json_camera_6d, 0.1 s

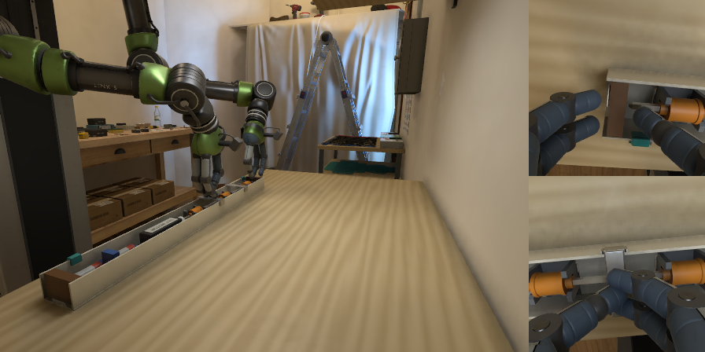R -123 36 693, 0 97 23, -38 21 -90, 0, tips 0 0 142, 12 1 145, -12 1 145. L -29 -12 917, 0 97 22, -37 21 -90, 25, tips 0 22 145, 12 -21 146, -12 -21 146. Base. Camera 246, 0 -97 -22
{"right": {"position": [-0.123, 0.036, 0.693], "rotation": [0.925, 0.090, -0.370, -0.380, 0.210, -0.901], "gripper": 0.000, "thumb": [0.000, 0.000, 0.142], "index": [0.012, 0.001, 0.145], "middle": [-0.012, 0.001, 0.145]}, "left": {"position": [-0.029, -0.012, 0.917], "rotation": [0.927, 0.082, -0.365, -0.374, 0.208, -0.904], "gripper": 0.025, "thumb": [0.000, 0.022, 0.145], "index": [0.012, -0.021, 0.146], "middle": [-0.012, -0.021, 0.146]}, "base": [0.000, 0.000, 0.000]}

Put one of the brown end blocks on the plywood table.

{"right": {"position": [-0.124, 0.044, 0.694], "rotation": [0.925, 0.090, -0.369, -0.380, 0.208, -0.901], "gripper": 0.000, "thumb": [0.000, 0.018, 0.131], "index": [0.012, -0.015, 0.136], "middle": [-0.012, -0.015, 0.136]}, "left": {"position": [-0.030, -0.002, 0.919], "rotation": [0.927, 0.082, -0.365, -0.374, 0.208, -0.904], "gripper": 0.025, "thumb": [0.000, 0.021, 0.145], "index": [0.012, -0.021, 0.146], "middle": [-0.012, -0.021, 0.146]}, "base": [0.000, 0.000, 0.000]}
